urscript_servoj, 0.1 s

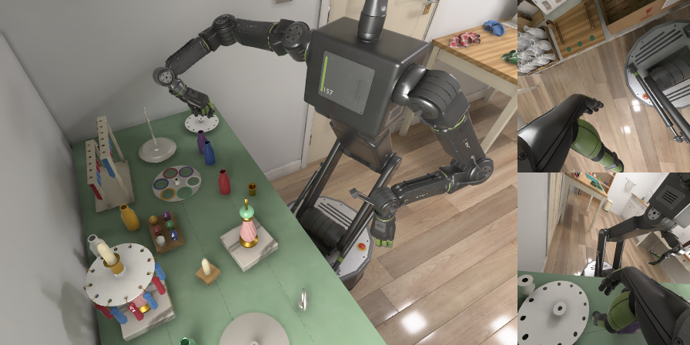R joints 48 82 -66 80 109 -104 -135, 262 -518 869, -10 -8 -99, -68 73 1, 38, tips 15 20 124, 24 74 125, 6 73 125, -10 40 67, -21 39 60. L joints -32 31 -14 126 15 -102 33, 84 267 698, -78 7 -62, -62 -20 76, 96, tips 15 12 123, 21 -106 124, 4 -106 125, -13 -107 122, -28 -104 102. Torso joints 430. Base. Camera 830 400 1630, -48 -49 -73, -71 70 -1
servoj([0.8340, 1.4399, -1.1536, 1.3926, 1.9032, -1.8106, -2.3535]) # right
rq_move(153) # right
set_thumb([0.015, 0.020, 0.124]) # right
set_index([0.024, 0.074, 0.125]) # right
set_middle([0.006, 0.073, 0.125]) # right
set_ring([-0.010, 0.040, 0.067]) # right
set_little([-0.021, 0.039, 0.060]) # right
servoj([-0.5638, 0.5451, -0.2377, 2.1916, 0.2693, -1.7872, 0.5792]) # left
rq_move(0) # left
set_thumb([0.015, 0.012, 0.123]) # left
set_index([0.021, -0.106, 0.124]) # left
set_middle([0.004, -0.106, 0.125]) # left
set_ring([-0.013, -0.107, 0.122]) # left
set_little([-0.028, -0.104, 0.102]) # left
set_torso([0.430])
set_base([0.000, 0.000, 0.0000])

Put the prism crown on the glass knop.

servoj([0.7965, 1.4382, -1.1753, 1.3172, 1.8047, -1.8125, -2.5519]) # right
rq_move(154) # right
set_index([0.023, 0.073, 0.125]) # right
set_base([0.000, 0.000, -0.0003])
